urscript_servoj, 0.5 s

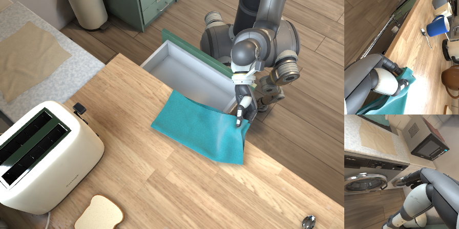R joints 107 23 -92 110 -119 87 -91, 550 22 1115, 0 0 -100, 100 0 0, 81, tips 13 -10 103, 18 89 104, 3 89 105, -11 90 102, -24 88 86. L joints 6 11 58 118 -18 -71 149, 294 679 998, 61 79 -10, 61 -38 69, 0, tips 16 -40 102, 18 -52 106, 2 -46 104, -11 -43 102, -23 -45 92. Torso joints 265. Camera 481 965 1696, -1 -43 -90, -99 9 -4
servoj([1.8749, 0.3954, -1.6023, 1.9197, -2.0713, 1.5226, -1.5965]) # right
rq_move(0) # right
set_thumb([0.013, -0.010, 0.103]) # right
set_index([0.018, 0.089, 0.104]) # right
set_middle([0.003, 0.089, 0.105]) # right
set_ring([-0.011, 0.090, 0.102]) # right
set_little([-0.024, 0.088, 0.086]) # right
servoj([0.1028, 0.1864, 1.0117, 2.0596, -0.3067, -1.2392, 2.6076]) # left
rq_move(255) # left
set_thumb([0.016, -0.040, 0.102]) # left
set_index([0.018, -0.052, 0.106]) # left
set_middle([0.002, -0.046, 0.104]) # left
set_ring([-0.011, -0.043, 0.102]) # left
set_little([-0.023, -0.045, 0.092]) # left
set_torso([0.265])

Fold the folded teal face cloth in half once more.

servoj([1.8782, 0.3956, -1.6002, 1.9223, -2.0694, 1.5251, -1.5956]) # right
servoj([0.0659, 0.2142, 0.8869, 2.0350, -0.5428, -1.1811, 2.5815]) # left
set_thumb([0.019, -0.073, 0.077]) # left
set_index([0.016, -0.023, 0.092]) # left
set_middle([0.005, -0.036, 0.099]) # left
set_little([-0.023, -0.044, 0.092]) # left
